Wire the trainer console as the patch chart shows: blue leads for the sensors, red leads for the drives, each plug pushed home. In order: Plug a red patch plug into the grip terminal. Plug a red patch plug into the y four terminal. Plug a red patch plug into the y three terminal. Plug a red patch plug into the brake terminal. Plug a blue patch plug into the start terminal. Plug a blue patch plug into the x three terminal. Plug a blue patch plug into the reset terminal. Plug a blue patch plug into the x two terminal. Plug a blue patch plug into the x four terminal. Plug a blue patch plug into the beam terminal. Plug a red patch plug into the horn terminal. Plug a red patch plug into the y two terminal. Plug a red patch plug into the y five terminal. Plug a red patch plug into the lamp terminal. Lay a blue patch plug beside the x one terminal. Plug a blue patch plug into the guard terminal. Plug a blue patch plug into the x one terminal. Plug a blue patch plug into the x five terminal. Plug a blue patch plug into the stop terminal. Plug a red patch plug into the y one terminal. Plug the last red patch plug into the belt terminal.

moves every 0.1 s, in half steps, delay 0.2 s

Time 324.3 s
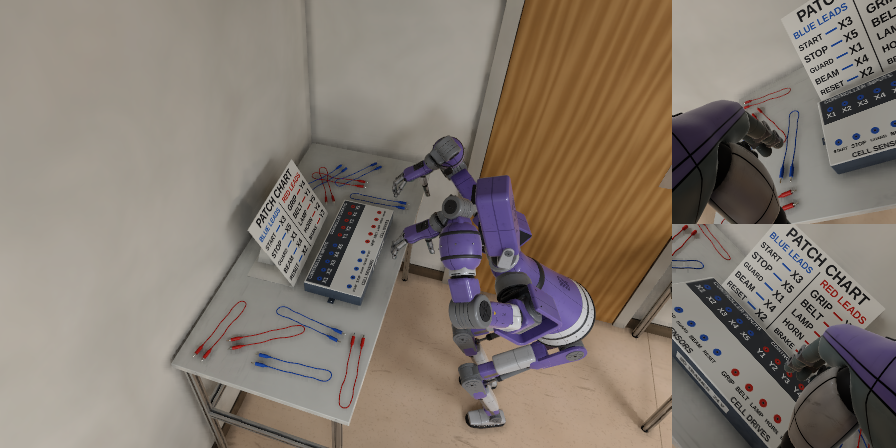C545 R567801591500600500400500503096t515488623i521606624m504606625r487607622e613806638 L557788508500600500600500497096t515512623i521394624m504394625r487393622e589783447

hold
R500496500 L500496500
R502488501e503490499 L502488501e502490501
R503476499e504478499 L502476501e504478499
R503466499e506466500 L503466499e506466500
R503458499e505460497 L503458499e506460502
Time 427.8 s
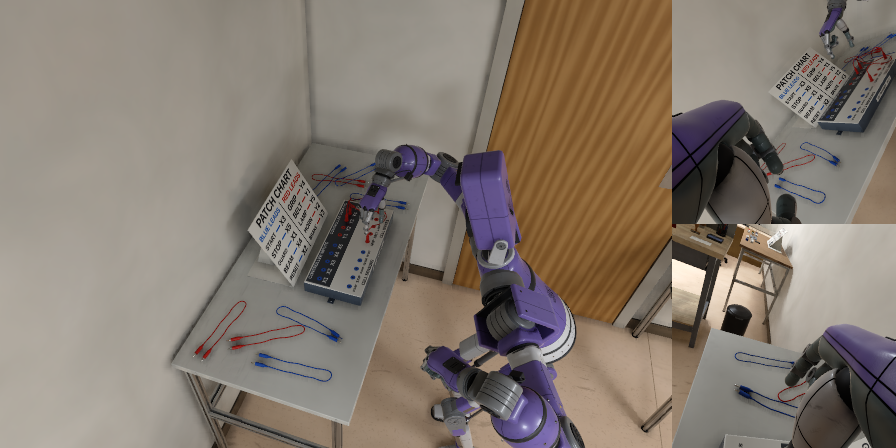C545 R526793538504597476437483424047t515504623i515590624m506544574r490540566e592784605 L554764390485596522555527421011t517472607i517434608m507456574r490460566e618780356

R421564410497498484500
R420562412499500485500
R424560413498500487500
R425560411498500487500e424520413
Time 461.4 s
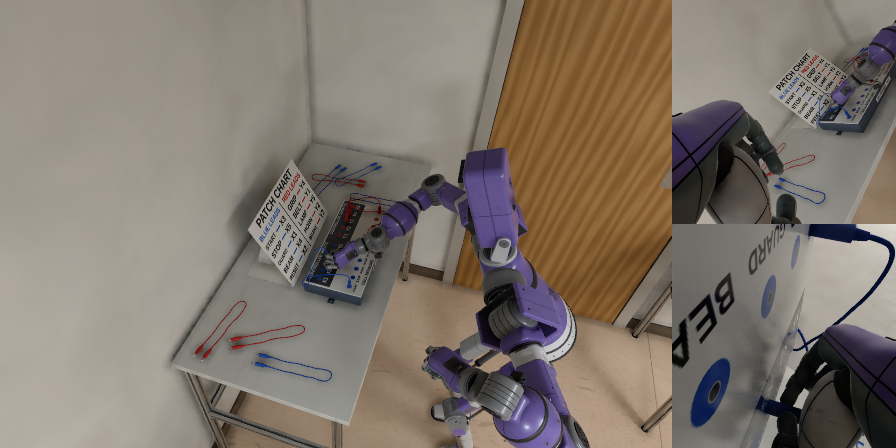C545 R486851556421543544451500413000t514535606i518556609m507545563r490543556e591804599 L554763390485596522555527421011t517472607i517434608m507456574r490460566e620779356

R502508501500500500500t503510495i502490494 L491510520501502498500t500505500i500495499
R503498499t500501500i500499500 L485524544499504496500t500509501i499490500
R510490495t500499500i500501500 L480540571499508489500t498515504i498485504
R515480492t500498500i500502500 L478548590501512485500t497515511i498484513
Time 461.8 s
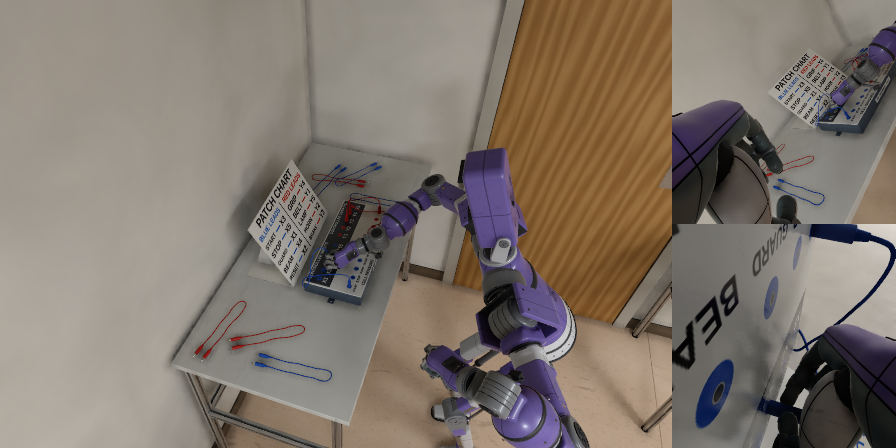C545 R486851556421543544451500413000t514535606i518556609m507545563r490543556e591804599 L553765392486596522555526421015t517474607i517432608m507456574r490460566e620779356

R516462491t500497500i500502499 L476552597502516482500t499515515i499489515
R513446492t501495500i499507499m500499503r500499502 L472554600503518480500t500509511
R508438494t502494500i499508499m500499507r500499505 L472556602501520477500i500497504
R503438503500502500500t502497500m500498507r500499506 L472558602501520477500
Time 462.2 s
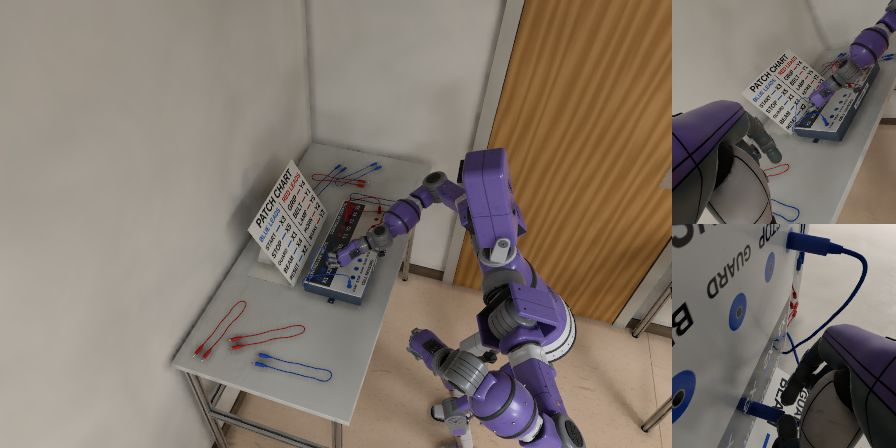C545 R489846555421543544451500413004t514532606i518558609m507545563r490543556e592802600 L549774410498597523550521416044t515493620i515413622m507456574r490460566e616777356

R501428523499508496500t502499501i500502500m499499507r500499506 L474556601499520477500t500501501
R504418550499516491500t502501500m499500505r500499505 L475556604498520474500
R510428577497524484500r500499504 L475554604498520474500e392482527
R518454597495530477500 L472552600498518476500e391486535
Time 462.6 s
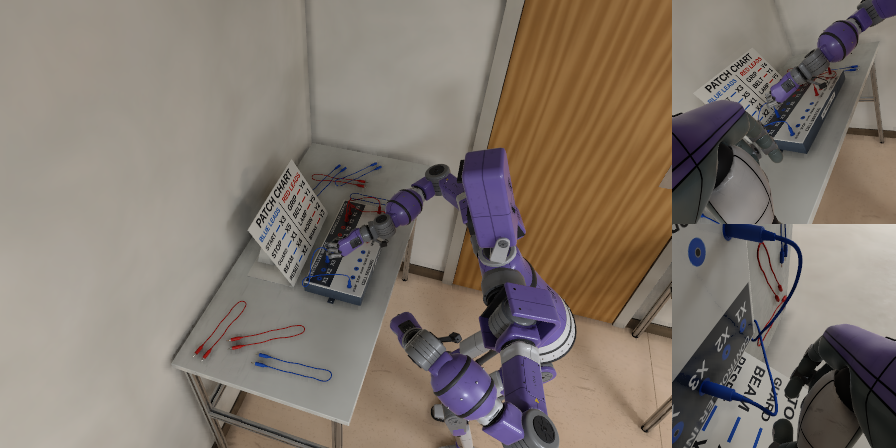C545 R490832557424544547448500415011t516528607i518565608m506543571r490541563e593795603 L545786431518596521540512409047t516495623i515411624m507456574r490460566e600772357

R525468606492534474500 L470552600496516480500e392488546
R536478605488536473500m500500501 L469556597496514480500e393500555
R547474605486534472500 L474548588497510484500e410502554
R558480602483534469500 L478546579498508489500e426506551
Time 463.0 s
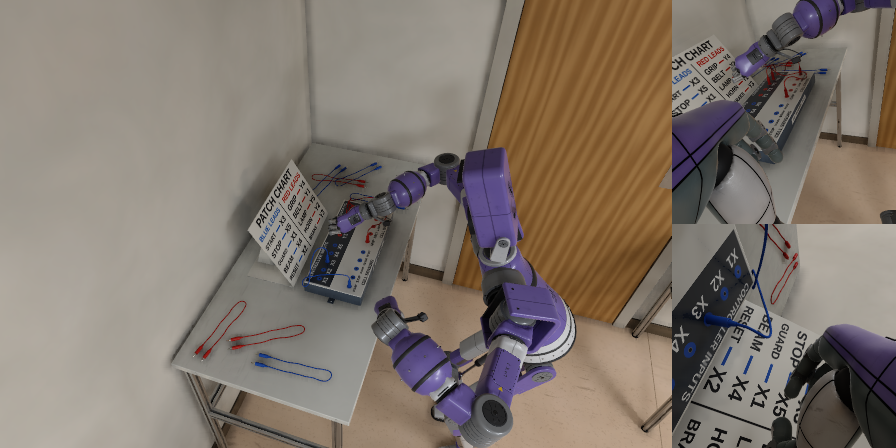C545 R495823577443557559432507427010t517529606i518565608m506543573r490540566e599785606 L540797451537592515529504405048t515496624i515411624m507456574r490460566e577769365

R574484593477532467500 L481538568498506493500e440506547
R586488578471530467500 L486528552499504496500e459506535
R593480557465524467500 L492516529
R597460537462518470500 L498506512
